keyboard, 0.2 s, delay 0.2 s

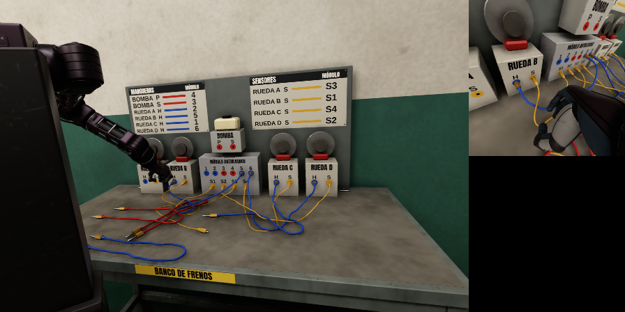R -324 317 1007, -34 88 33, 90 21 37, 14, tips 14 21 90, 14 58 91, 5 37 63, -8 34 55, -18 33 50. Base. Camera 423, -2 22 97, 100 7 0

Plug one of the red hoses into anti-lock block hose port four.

> a24 f6 i1 q7 l1
